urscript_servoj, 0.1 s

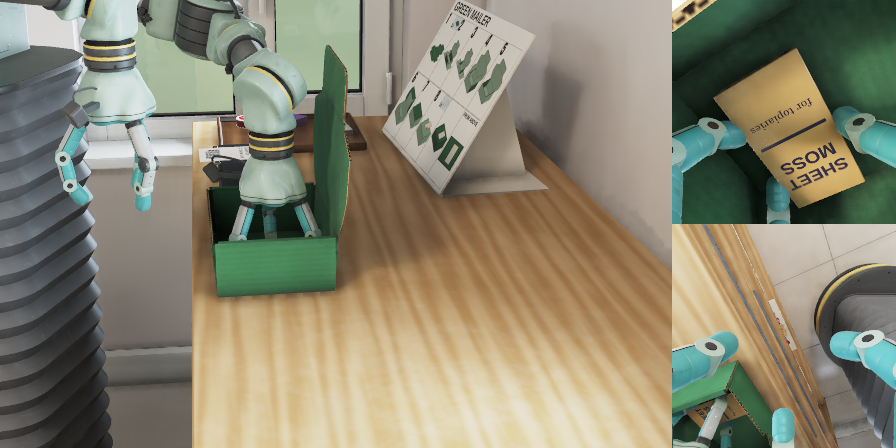R joints 110 48 -111 116 128 -94 -58, 444 -240 950, 0 0 -100, -87 50 0, 74, tips 0 -45 147, 39 23 146, -39 22 147. L joints 78 -5 -90 52 -131 100 142, 573 -61 805, 0 0 -100, -42 91 -1, 59, tips 0 46 147, 26 -21 145, -26 -21 145. Torso joints 333. Base. Camera 1042 -1345 1355, -27 90 -34, 96 28 0
servoj([1.9221, 0.8434, -1.9444, 2.0170, 2.2268, -1.6444, -1.0113]) # right
rq_move(123) # right
set_thumb([0.000, -0.045, 0.147]) # right
set_index([0.039, 0.023, 0.146]) # right
set_middle([-0.039, 0.022, 0.147]) # right
servoj([1.3587, -0.0786, -1.5669, 0.9140, -2.2915, 1.7424, 2.4701]) # left
rq_move(148) # left
set_thumb([0.000, 0.046, 0.147]) # left
set_index([0.026, -0.021, 0.145]) # left
set_middle([-0.026, -0.021, 0.145]) # left
set_torso([0.333])
set_base([0.000, 0.000, 0.0000])

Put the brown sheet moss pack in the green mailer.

rq_move(122) # right
set_index([0.038, 0.023, 0.146]) # right
set_middle([-0.040, 0.022, 0.147]) # right
servoj([1.3492, -0.0818, -1.5691, 0.9082, -2.2942, 1.7349, 2.4718]) # left
rq_move(175) # left
set_thumb([0.000, 0.028, 0.143]) # left
set_index([0.021, -0.012, 0.143]) # left
set_middle([-0.021, -0.012, 0.143]) # left
set_base([0.000, 0.000, -0.0003])
